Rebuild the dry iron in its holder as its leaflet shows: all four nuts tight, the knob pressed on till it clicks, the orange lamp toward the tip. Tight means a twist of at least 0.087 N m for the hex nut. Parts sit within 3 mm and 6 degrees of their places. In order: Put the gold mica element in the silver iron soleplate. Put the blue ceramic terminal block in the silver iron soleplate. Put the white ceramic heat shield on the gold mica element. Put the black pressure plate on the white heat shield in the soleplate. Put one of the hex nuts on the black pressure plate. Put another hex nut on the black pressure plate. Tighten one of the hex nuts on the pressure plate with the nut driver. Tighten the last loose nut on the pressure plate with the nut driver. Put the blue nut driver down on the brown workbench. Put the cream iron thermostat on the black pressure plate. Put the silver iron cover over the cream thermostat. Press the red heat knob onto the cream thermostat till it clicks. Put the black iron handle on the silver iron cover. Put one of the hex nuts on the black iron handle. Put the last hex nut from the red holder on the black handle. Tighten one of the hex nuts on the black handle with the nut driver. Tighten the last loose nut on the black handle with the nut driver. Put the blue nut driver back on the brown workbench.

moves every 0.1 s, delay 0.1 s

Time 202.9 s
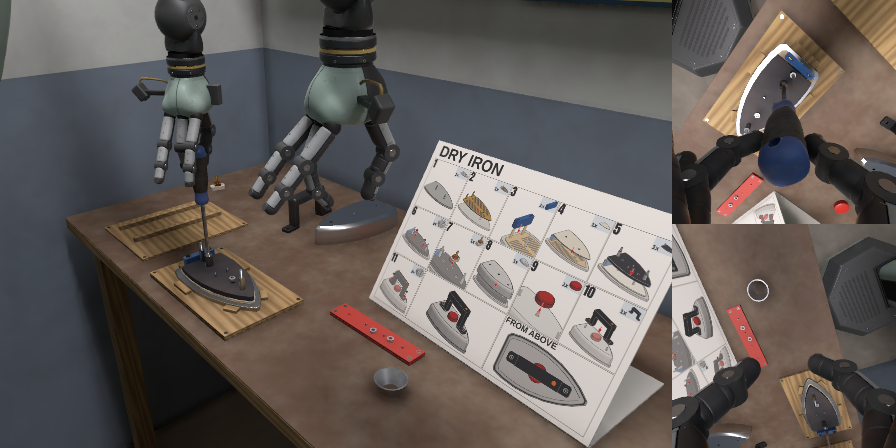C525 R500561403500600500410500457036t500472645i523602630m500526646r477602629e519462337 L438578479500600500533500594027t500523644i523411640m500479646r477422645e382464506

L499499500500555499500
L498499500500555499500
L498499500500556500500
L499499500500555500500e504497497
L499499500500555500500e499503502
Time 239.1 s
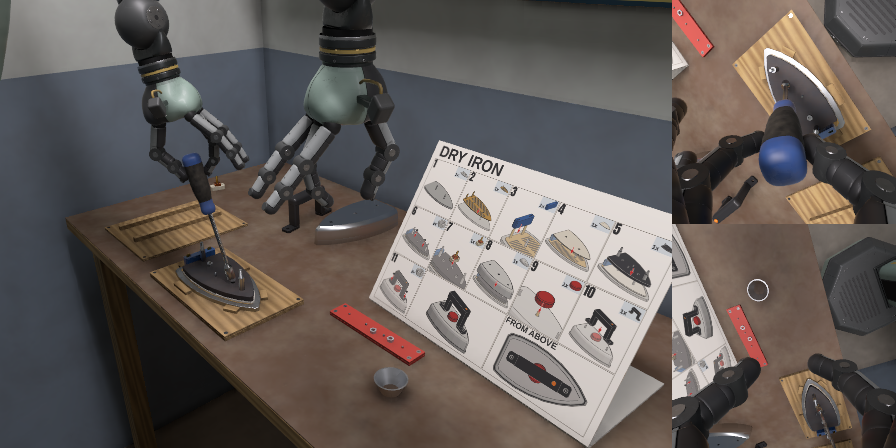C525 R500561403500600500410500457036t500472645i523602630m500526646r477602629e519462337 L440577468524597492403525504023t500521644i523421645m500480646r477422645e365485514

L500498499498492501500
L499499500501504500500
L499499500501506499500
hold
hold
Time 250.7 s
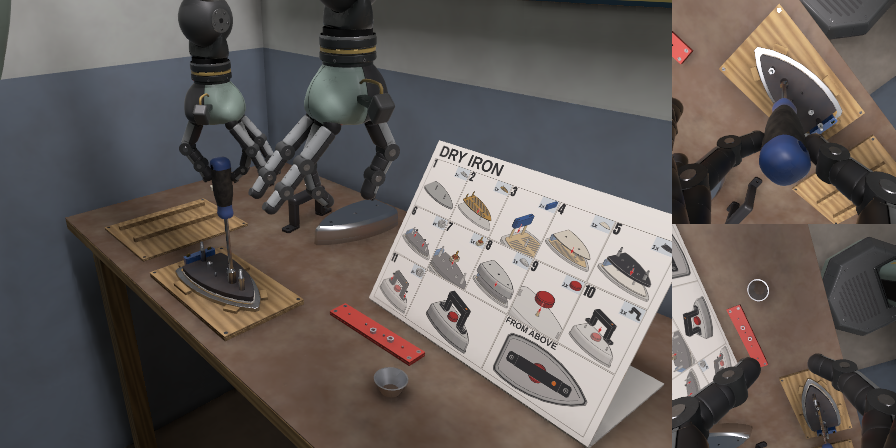C525 R500561403500600500410500457036t500472645i523602630m500526646r477602629e519461338 L451577465500600500402500520027t500524644i523420644m500479646r477417642e395474501

L499498500500555500500
L499499500500555500500
L498499500500555500500e506484492
L498498500500555500500
L498499500500555500500
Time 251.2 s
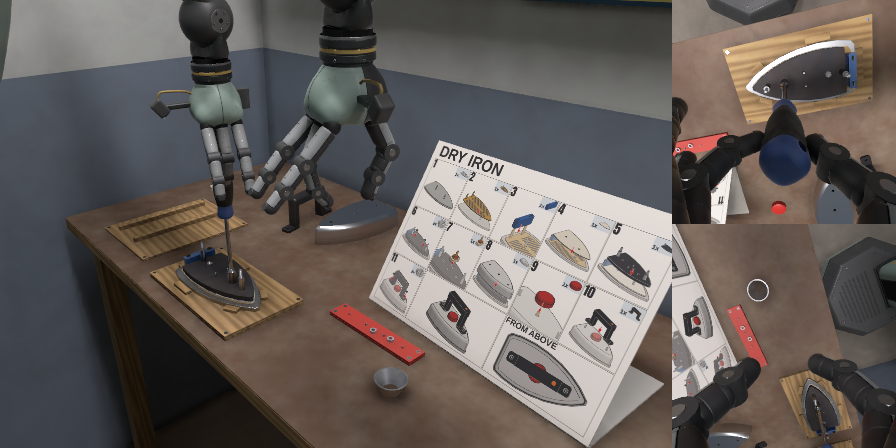C525 R500561403500600500410500457036t500472645i523602630m500526646r477602629e519462338 L451577465500600499468501595027t500524644i523422645m500479646r477422645e397466498

L499499500500555500500
L499499500501555500500e508484489
L498499500501555499500
L499499499500555499500
L499498500500555500500
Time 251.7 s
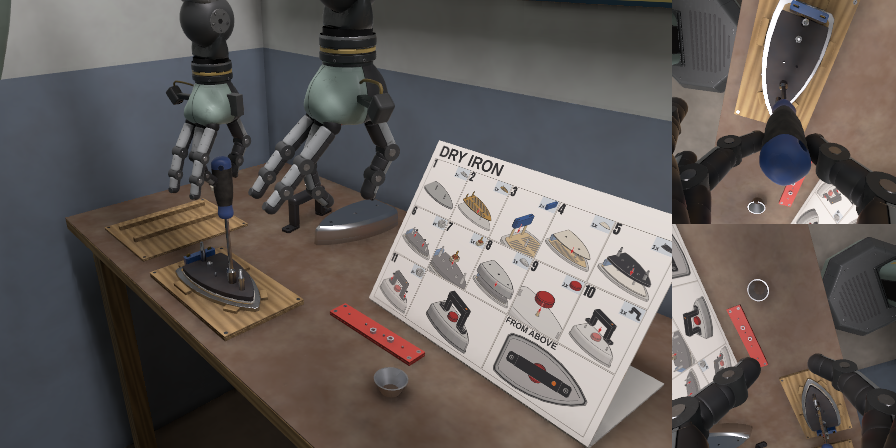C525 R500561403500600500410500457036t500472645i523602630m500526646r477602629e519462338 L451577465500600500566500575027t500524644i523422645m500479646r477422645e400458493

L499498500500556500500e504493493
L499498500500555500500e501499498
L498499500500555500500e501500499
L498499500500556499500e500502501
L498499499500555499500
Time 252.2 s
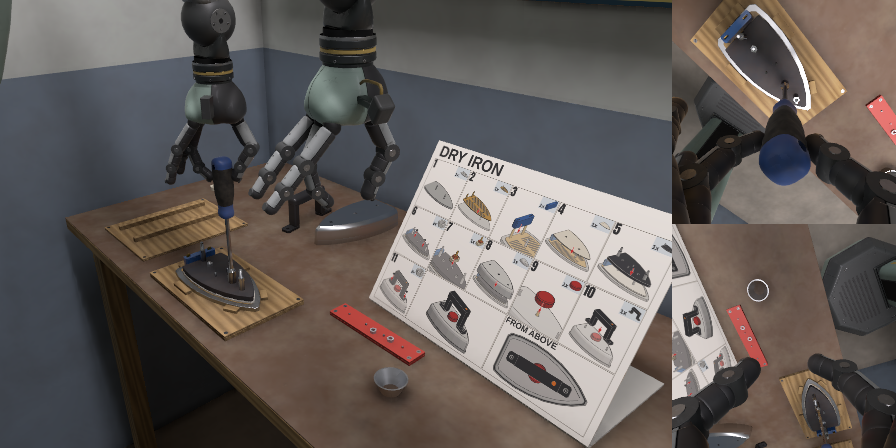C525 R500561403500600500410500457036t500472645i523602630m500526646r477602629e519462338 L451577465499600500598501481027t500524644i523422645m500479646r477422645e401455490

L498499499500554500500e501501500
L498499499500555500500e501502500
L499499500500556500500e500502501
L499499500500556500500
L498499500500555500500e500500500
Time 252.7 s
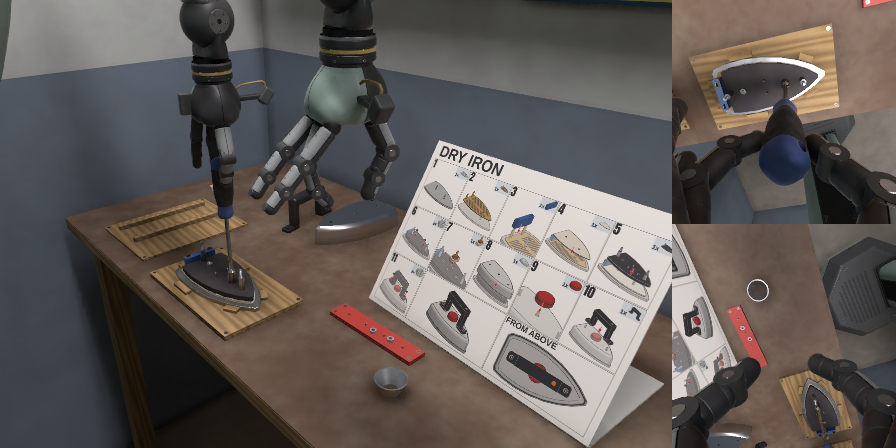C525 R500561403500600500410500457036t500472645i523602630m500526646r477602629e519462338 L451577465499600500532501405027t500524644i523422645m500479646r477422645e401454490

L498499500500555500500
L498499500499551500500
L498499500500533500500
L498499499
hold
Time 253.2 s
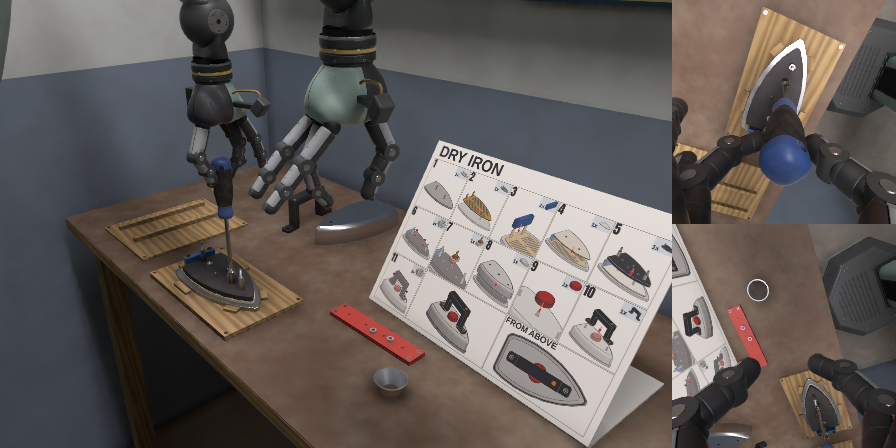C525 R500561403500600500410500457036t500472645i523602630m500526646r477602629e519462338 L451577465499600501446500416027t500524644i523422645m500479646r477422645e402451487

hold
Lt500479492m500532485
Lt500493498m500512497
Lt500501500m500500501
Lm500499500
hold
Lt500500499m500500499
Lt500503500m500498500
Lt500507500i500492496m500493500r500492496
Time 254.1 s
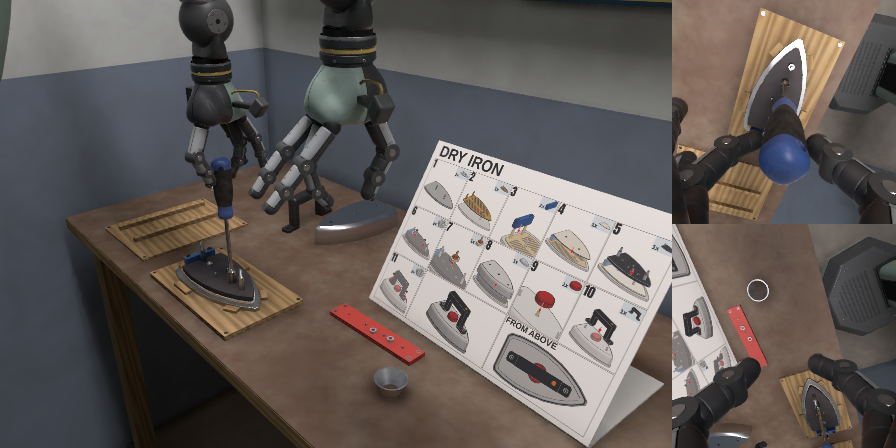C525 R500561403500600500410500457036t500472645i523602630m500526646r477602629e519462338 L451577465500600501445500417032t500526644i523422645m500476646r477422645e402451487

Lt500508501i500486492m500492500r500486492
Lt500505501i500481488m500494500r500484491
Li500487491m500498500r500485490
Li500489492r500488491
L499499500500497499500i500493495
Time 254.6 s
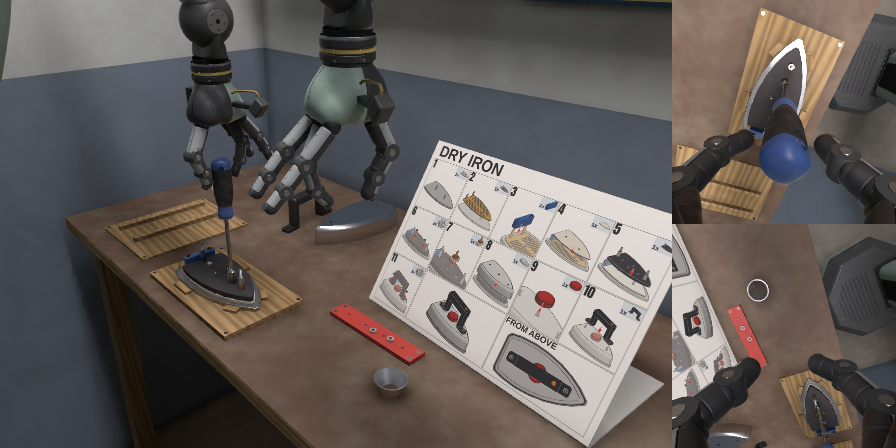C525 R500561403500600500410500457036t500472645i523602630m500526646r477602629e519462338 L451577465499600501445500417046t500533645i523404634m500469646r477404635e402451487

L498499500500477499500r500495496
L498499500499456500500
L498500500499447500500i500499498
L499500500500446500500
L499500500501445500500i500497497
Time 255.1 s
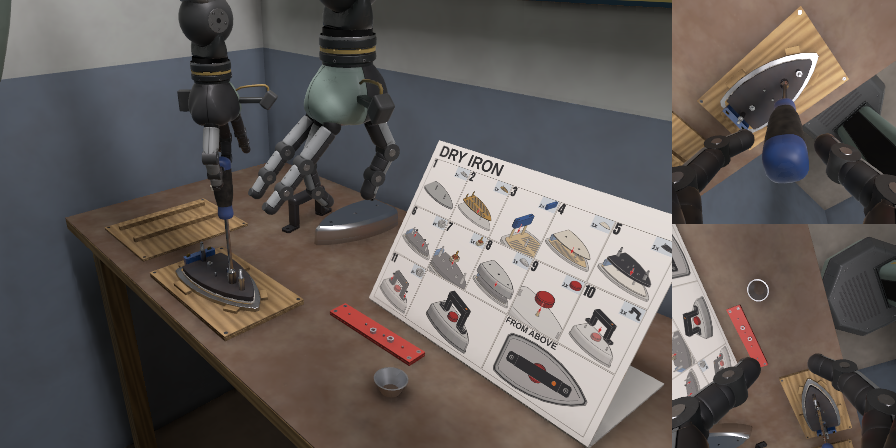C525 R500561403500600500410500457036t500472645i523602630m500526646r477602629e519462338 L451577465500600500507500400046t500533645i523400631m500469646r477398629e400456492

L499499499500445500500i500498498e498515507
L498499499500444500500
L498499500500445500500
L498500500500445500500
L498500500500445500500i500497498e498515505
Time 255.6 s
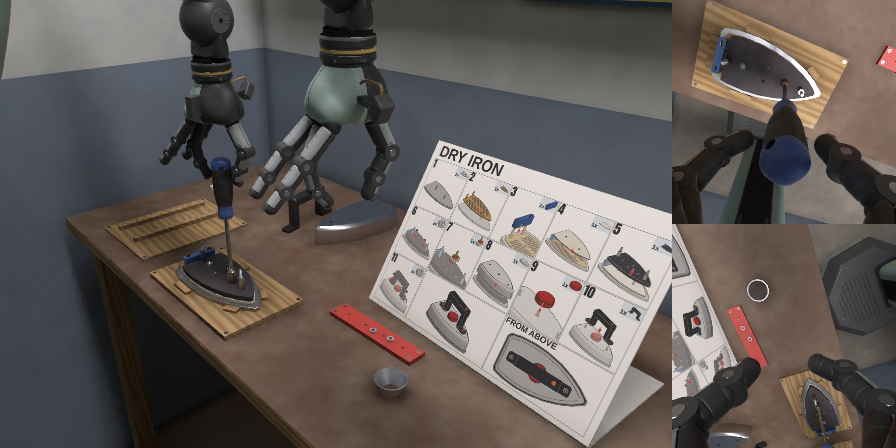C525 R500561403500600500410500457036t500472645i523602630m500526646r477602629e519462338 L451577465500600500590500456046t500533645i523402633m500469646r477398629e397464497

L498499500500445500500
L499499500501446500500i500496496
L499500499500445500500
L499500499500445500500e498513503
L498499500500444500500
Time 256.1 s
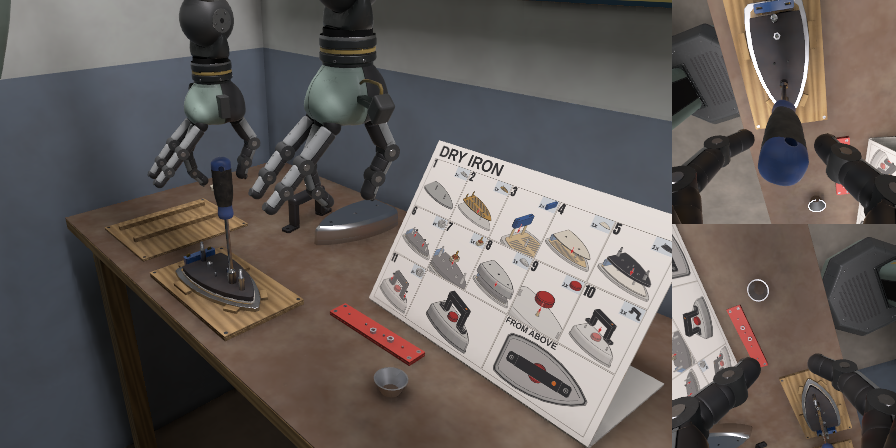C525 R500561403500600500410500457036t500472645i523602630m500526646r477602629e519462338 L451578464500600499583500556046t500533645i523398630m500469646r477398629e395472500

L498499500500445500500e499504501
L498499500500445500500e501500499
L499499500500445500500e500501500
L499499499500445500500e502501499
L499499500500444500500
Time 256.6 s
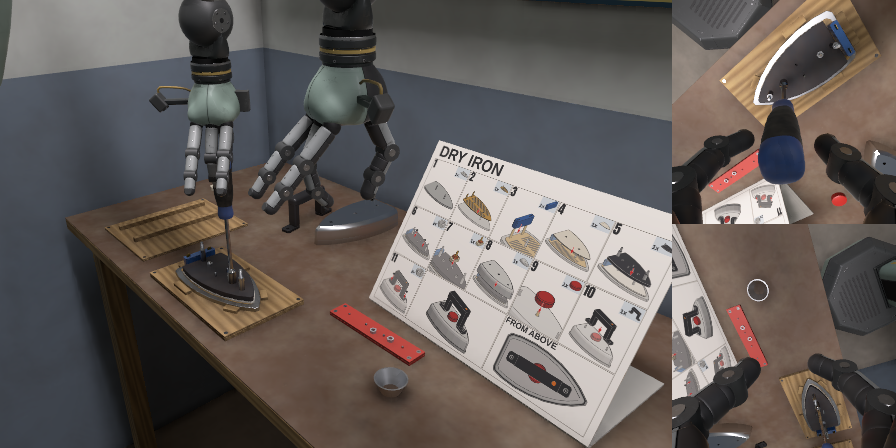C525 R500561403500600500410500457036t500472645i523602630m500526646r477602629e519462337 L451577465500600500494500600046t500533645i523398629m500469646r477398629e394475501

L498499500500445500500e501498499
L497500500500445500500
L498498500500445500500e501499499
L498499499500445500500e501498500
L499500499500445500500e501501500
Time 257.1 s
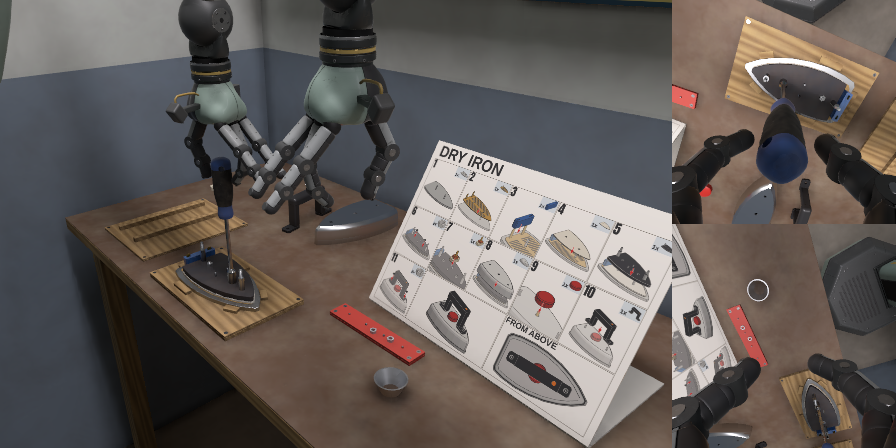C525 R500561403500600500410500457036t500472645i523602630m500526646r477602629e519462337 L451577465500600500410500545046t500533645i523398629m500469646r477398630e394475501

L499501499500445500500e501501500
L499500500500445500500e501502499
L499498500500448499500
L498499500500468499500
L498499500500489500500
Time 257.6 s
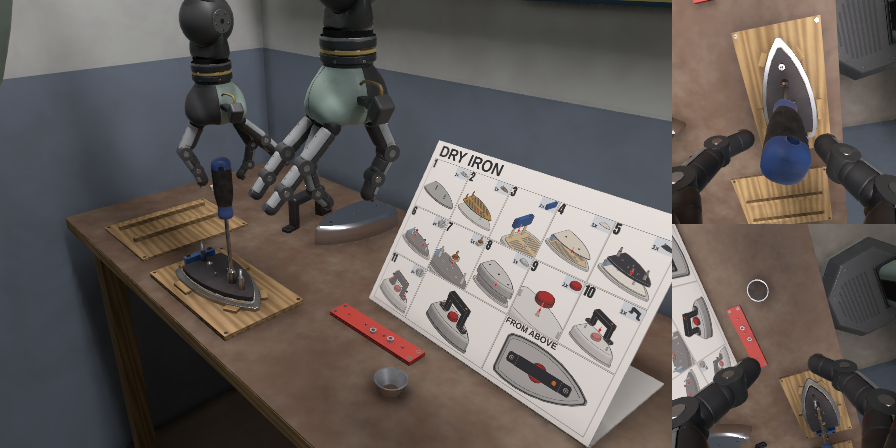C525 R500561403500600500410500457036t500472645i523602630m500526646r477602629e519462337 L451577465500600500413500450046t500533645i523398629m500469646r477398630e394477501

hold
Lt500498500m500502500
Lt500495500m500505500
Lt500491500m500508500
Lt500489500m500510500
